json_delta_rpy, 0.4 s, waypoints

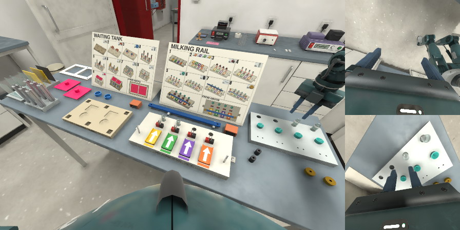R 490 -507 99, 0 1 -100, -79 -62 0, 32. L 217 471 206, 0 0 -100, -19 -98 0, 110. Base. Head 0 45. Camera 110 0 472, 70 0 -71, 0 -100 0

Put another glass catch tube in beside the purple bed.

{"right": {"position": {"x": 1.2, "y": -27.6, "z": -26.9}, "rotation": {"roll": -0.4, "pitch": -0.1, "yaw": 0.0}}, "left": {"position": {"x": 0.1, "y": 0.1, "z": -0.1}}}
